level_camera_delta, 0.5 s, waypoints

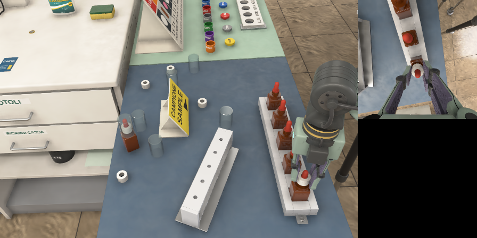R 224 612 412, 0 100 0, 97 0 -25, 25. Base. Camera 715, -6 71 70, 100 8 0

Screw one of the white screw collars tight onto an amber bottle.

R502502500499541499497 B500500500
